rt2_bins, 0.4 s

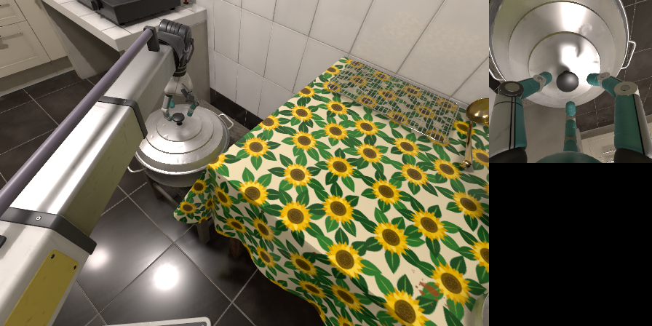R 845 -140 687, -1 13 -99, 0 99 13, 61, tips 0 -41 148, 32 19 146, -32 18 147. Camera 212 -277 1225, 60 -11 -79, -8 -99 8

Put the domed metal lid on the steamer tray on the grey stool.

0 128 129 160 128 128 129 151 128 128 128 128 128 128 128 128 128
